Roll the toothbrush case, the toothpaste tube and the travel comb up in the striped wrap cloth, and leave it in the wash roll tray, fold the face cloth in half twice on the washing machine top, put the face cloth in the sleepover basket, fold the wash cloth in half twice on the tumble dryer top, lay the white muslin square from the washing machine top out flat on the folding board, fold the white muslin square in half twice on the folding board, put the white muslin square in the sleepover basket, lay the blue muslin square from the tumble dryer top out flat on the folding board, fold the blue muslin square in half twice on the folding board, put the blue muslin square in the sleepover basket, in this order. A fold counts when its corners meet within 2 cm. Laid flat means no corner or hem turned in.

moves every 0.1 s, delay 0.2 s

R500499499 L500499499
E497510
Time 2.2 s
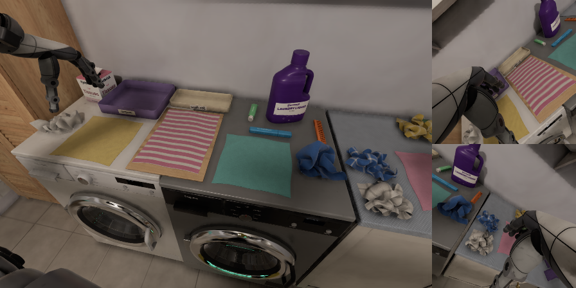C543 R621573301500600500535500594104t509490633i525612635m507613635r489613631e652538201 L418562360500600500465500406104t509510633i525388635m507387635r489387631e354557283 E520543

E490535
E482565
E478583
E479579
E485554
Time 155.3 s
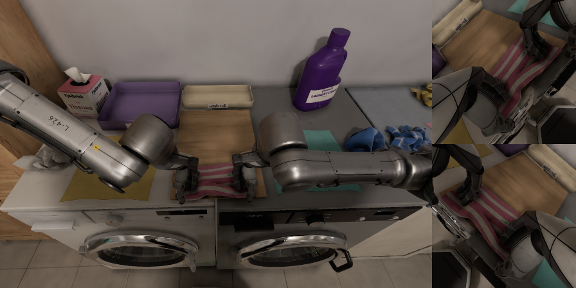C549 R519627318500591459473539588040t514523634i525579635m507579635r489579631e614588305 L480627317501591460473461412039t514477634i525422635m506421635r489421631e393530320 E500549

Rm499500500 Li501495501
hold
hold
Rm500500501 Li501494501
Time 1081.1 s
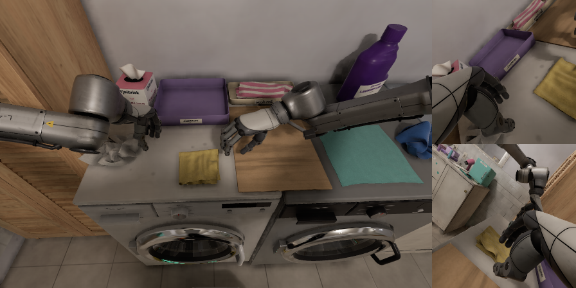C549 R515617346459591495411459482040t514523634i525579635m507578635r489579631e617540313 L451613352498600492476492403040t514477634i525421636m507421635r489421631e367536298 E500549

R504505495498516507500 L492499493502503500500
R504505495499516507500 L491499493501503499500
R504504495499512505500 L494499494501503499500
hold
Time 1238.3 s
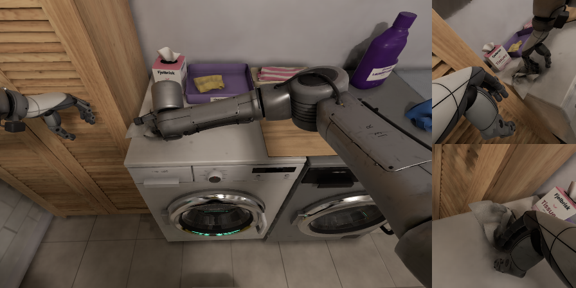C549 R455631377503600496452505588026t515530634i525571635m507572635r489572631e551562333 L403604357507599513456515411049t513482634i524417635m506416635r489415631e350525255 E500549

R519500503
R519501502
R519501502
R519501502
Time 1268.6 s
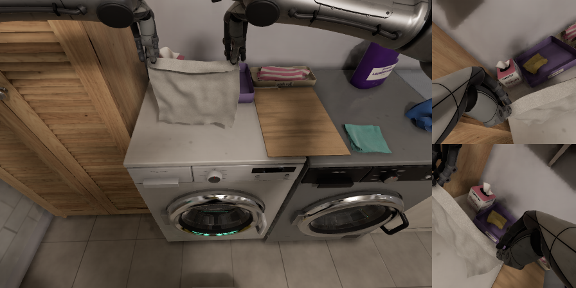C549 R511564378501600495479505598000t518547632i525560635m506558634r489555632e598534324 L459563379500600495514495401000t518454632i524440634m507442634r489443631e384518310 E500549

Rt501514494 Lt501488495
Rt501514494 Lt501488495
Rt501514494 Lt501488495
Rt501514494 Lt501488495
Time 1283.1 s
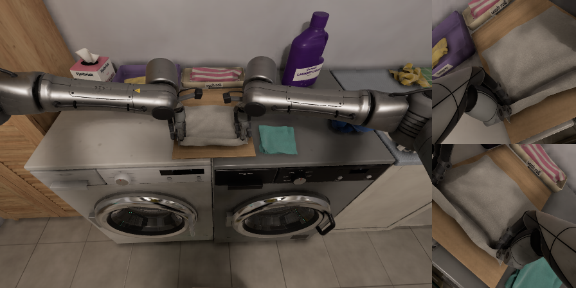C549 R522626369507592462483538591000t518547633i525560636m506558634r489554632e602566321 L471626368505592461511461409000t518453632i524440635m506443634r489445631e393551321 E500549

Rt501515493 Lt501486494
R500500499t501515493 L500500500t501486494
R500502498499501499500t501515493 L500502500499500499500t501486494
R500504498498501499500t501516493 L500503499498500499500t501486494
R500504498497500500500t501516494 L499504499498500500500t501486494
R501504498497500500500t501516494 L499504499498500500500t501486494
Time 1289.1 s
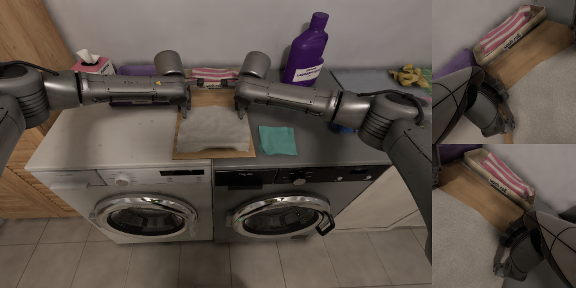C549 R523630404500599485499515599039t514523634i525578635m507578635r489579632e590571325 L471629405500599485500485401039t514477634i525422635m507422635r489421631e406556327 E500549

L500500500
hold
hold
hold
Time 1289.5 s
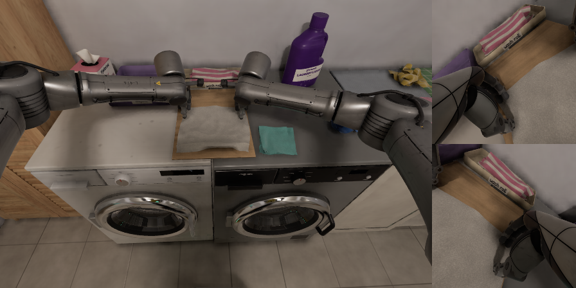C549 R523630404500599485500515599039t514523634i525578635m507578635r489579632e590571325 L471630405500599485500485401039t514477634i525422635m507422635r489421631e406556327 E500549

L500500499
R500501499 L500501499
R500502499 L500502498
R500503498 L500503498
R500503498
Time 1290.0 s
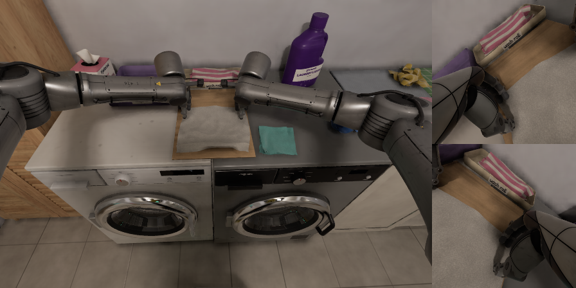C549 R523630404500599486500514599039t514523634i525578635m507578635r489579632e590571325 L471630405500599485500485401039t514477634i525422635m507422635r489421631e406556327 E500549

Ri500500501m499501500
R500502499 L500503499499501500500
Ri500501501m500501501 Li500499501
L500502498499500500500
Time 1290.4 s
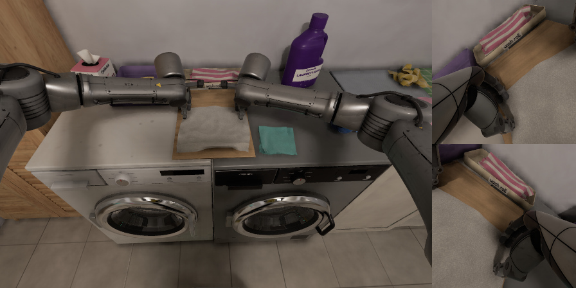C549 R523630404500599486500514599039t514523634i525578635m507578635r489579632e590572325 L471630406500599486500486401039t514477634i525422635m507422635r489421631e406557327 E500549

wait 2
Li501498500
Ri500502501
Rm500501500
hold
R500502500i500503500 L501502500
R500502503 L501502503
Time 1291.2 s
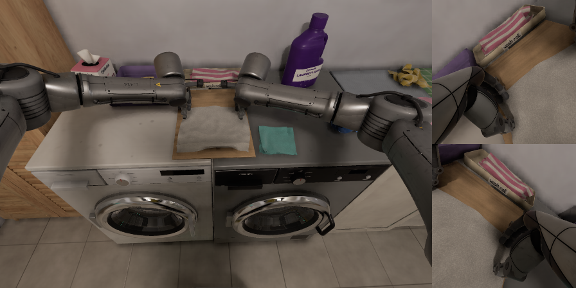C549 R523630405500599486500514599039t514523634i525578636m507579635r489579632e590571325 L471630406500599486500486401039t514477634i525422635m507422635r489421631e406557327 E500549

R500501506 L500501506i500497501
R501501507 L500501507
R500501507i501504500 L500501507
R500501507 L500501507i500495501
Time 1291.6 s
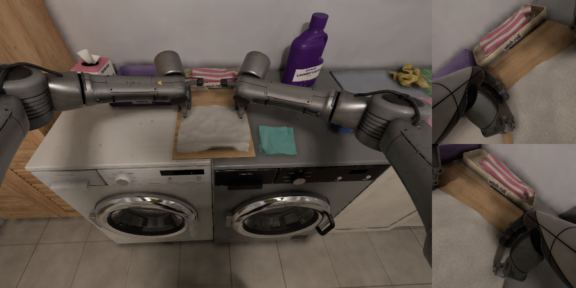C549 R523630406500599486500514599039t514523634i524578635m506579635r489579632e589571326 L471630408500599485500485401039t514477634i525423635m507422635r489421631e407557328 E500549

R500501507 L500501507
R500501507 L500501507
R500501507i500504501 L500502507i501495500
R500501507 L500501507
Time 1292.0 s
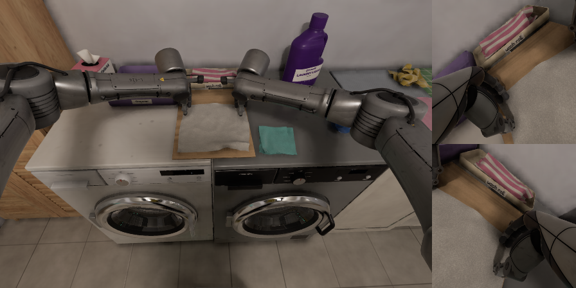C549 R523630410500599486499514599039t514523634i525578635m506578635r489579632e586571326 L471630411500599485500485401039t514477634i525422636m507422635r489421631e410557328 E500549

R500501505 L499501505
R500501502
R500501500
L500501499
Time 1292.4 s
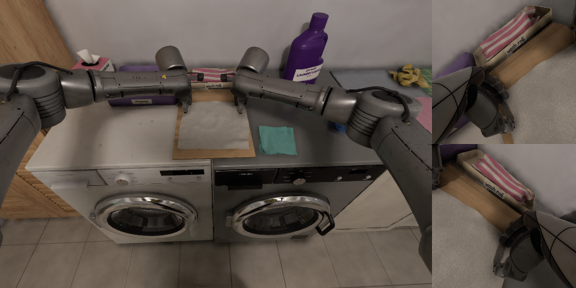C549 R523630412500599486499514599040t514523634i525579635m506579635r489579632e584571327 L471630414500599485500485401040t514477634i525421635m507422635r489421631e412558329 E500549

Ri501503501 Li500497501
R500495498 L500495498
R500483496499500499500 L501483495
R501474492i500499500 L501474491499499500500i500501500
R501472486499500500500 L501472485i500503499
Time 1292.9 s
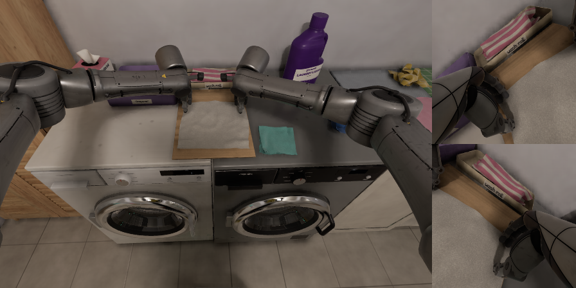C549 R523629412500599486500514599041t514523634i525581636m507579635r489579632e584570327 L471629413500599485500485401041t514477634i525418636m507422635r489421631e412557329 E500549

R502475482499500500500i499498499 L501475480499500500500m500499500
R502477480498500500500 L500479477498500500500
R502480478 L499481476
R501481477498500500500 L500481476498500500500
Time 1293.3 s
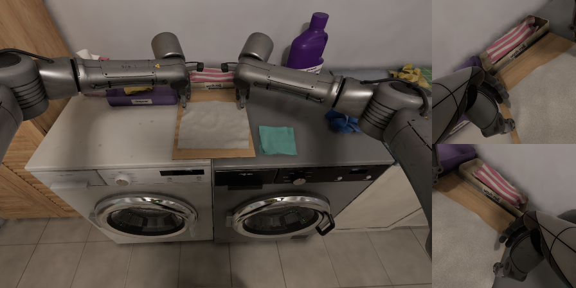C549 R524618406501599485500515599040t514523634i525579635m507579635r489579632e588566327 L471618407500599484500484401040t514477634i525421635m507421635r489421631e407551328 E500549

R501481477497500500500t500499500r500501500 L499480476497500501500t500501500r500499500e491484496
R501479477e509488499 L499479476
R502480476 L500479475497501500500
R502479476498500500500 L501480475
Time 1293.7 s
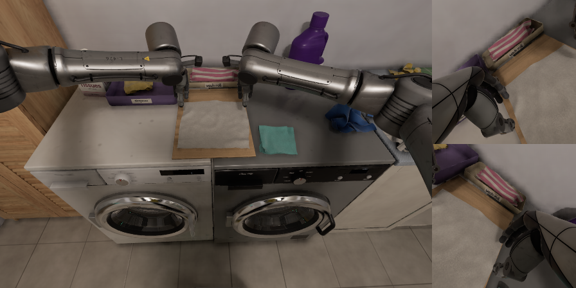C549 R524609397500598482500518598041t514522634i525579635m507579635r489580632e594561325 L471609397500598482501482402041t514478634i525421635m507421635r489420631e401544325 E500549

R501485480 L500486480498500500500
R500491491 L500492490
hold
hold
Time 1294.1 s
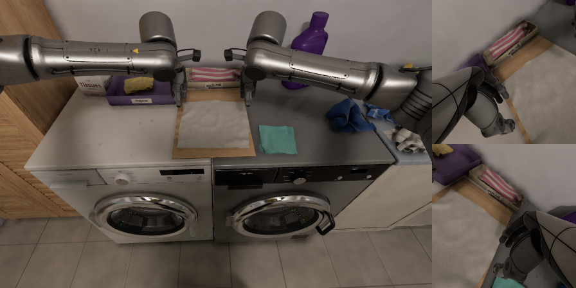C549 R525602389500598481500519598041t514522634i525579635m507579635r489580632e600557324 L471603389500598480500480402041t514478634i525421635m507421635r489420631e396539323 E500549

hold
R500499498
hold
hold
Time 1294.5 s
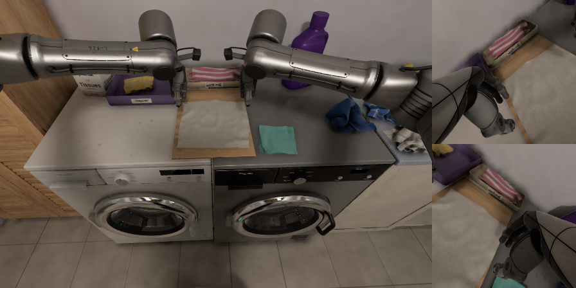C549 R525602389500598480500520598041t514522634i525579635m507579635r489580632e599557323 L471603388500598479500479402041t514478634i525421635m507421635r489420631e396539322 E500549

hold
hold
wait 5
R500505489 L500506490
R500512479 L501512480501500500500
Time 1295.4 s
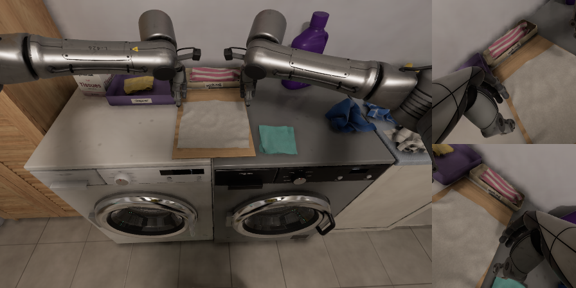C549 R525602389500598480500520598041t514522634i525579635m507579635r489580632e599557324 L471603388500598479500479402041t514478634i525421635m507421635r489420631e396539323 E500549

R500515474501500500500 L501515475502500500500
R500514474 L501514474
R500514475501500500500 L501515475501500500500
R500515476501500500500 L501515476
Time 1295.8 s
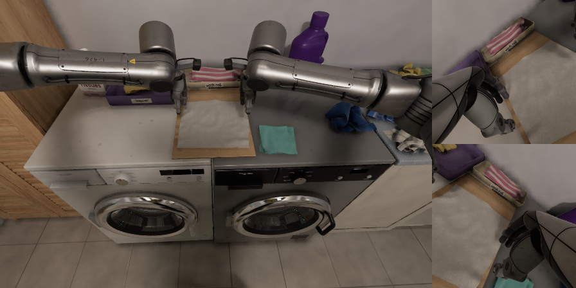C549 R525607382500598481500519598041t514522634i525579635m507579635r489580632e603560322 L471607382500598481500481402041t514478634i525421635m507421635r489420631e393541321 E500549

R500515476501500500500e507510494 L500515476501500500500
R500515475501500500500e507509494 L500514476
R500514475 L500514475501500500500
R500514476501499500500 L500515476e496509497
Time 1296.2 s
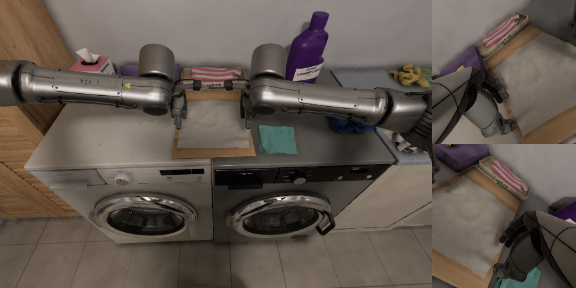C549 R524613372500599483500517599041t514522634i525579635m507579635r489580632e607565318 L471613372500599483500483401041t514478634i525421635m507421635r489420631e390546319 E500549

R500517479 L500517478501500500500
R500520482 L501519481
R500524486 L501523485
R499523491 L501523490
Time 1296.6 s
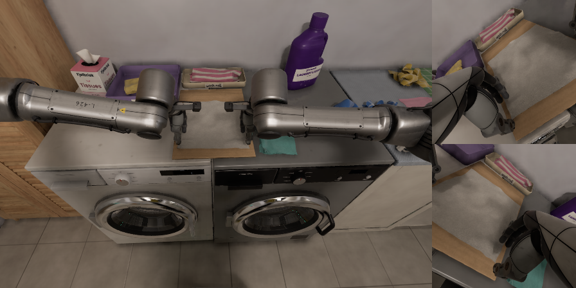C549 R524621363500599485499515599041t514522634i525579635m507579635r489580632e610570316 L471621363500599485501485401041t514478634i525421635m507421635r489420631e387551317 E500549

R499515494 L501515494
R500505497 L500506497
hold
hold
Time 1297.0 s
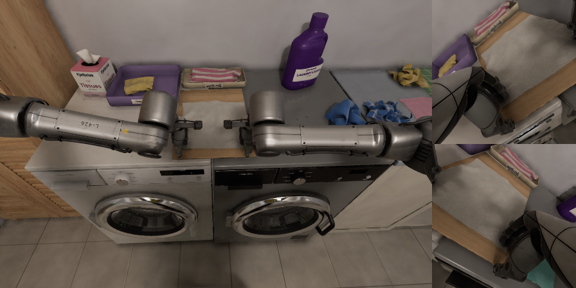C549 R524629359501599485499515599041t514522634i525579635m507579635r489580632e610576313 L472629359500599485501485401041t514478634i525421635m507421635r489420631e387557317 E500549

hold
R500500499 L500500499
R500502499 L500501499
R500502499 L500502499
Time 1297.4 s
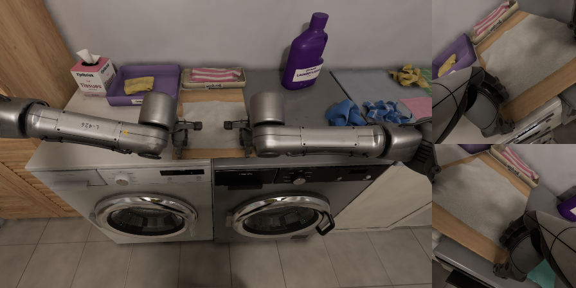C549 R524630359501599485499515599041t514522634i525579635m507579635r489580632e610576313 L472630359500599485501485401041t514478634i525421635m507421635r489420631e387558317 E500549

R500502498 L500503499
hold
R500502499m500501500 Li499499501
L500502498
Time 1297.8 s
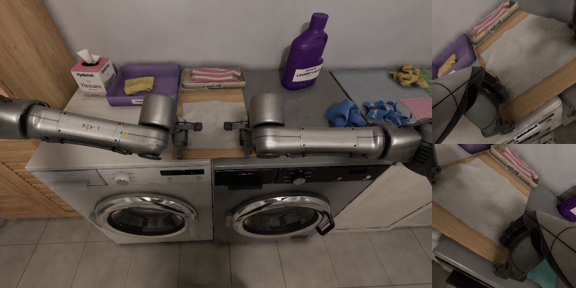C549 R524630359500599485499515599041t514522634i524579635m506579635r489580632e610577313 L472630359500599485501485401041t514478634i525422635m507421635r489420631e387558317 E500549

R500501499i501501501 L500501498m499499500
Li500498500
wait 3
R500501498i501502500 L499501498
R501501496 L498501497i501498501
R502501495i500502500 L497501496
R502501495 L497502495
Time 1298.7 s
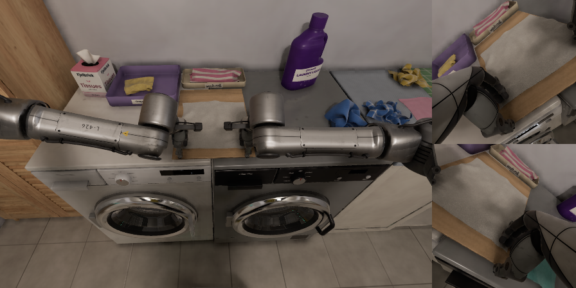C549 R524630359500599485499515599041t514522634i525579635m506580635r489580632e610577313 L472630359500599485500485401041t514478634i525421635m506420635r489420631e387558317 E500549

R502501495 L497502494
R503501495 L497502494499500500500
R503501495 L497502495i499500500
Li499501500
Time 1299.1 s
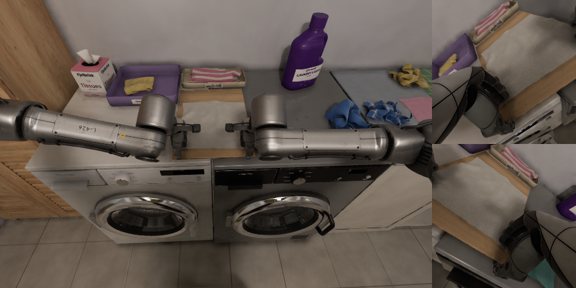C549 R525630357500599485499515599042t514522634i525580635m506580635r489580632e611577313 L471630357500599486500486401042t514478634i526419636m506420635r489420631e386558316 E500549

hold
R500501499
Ri500499500 Li500501500
R500494500 L500494499
R500481501500501499500i500499501 L501481501i500501500
R500473507 L501474508499500501500
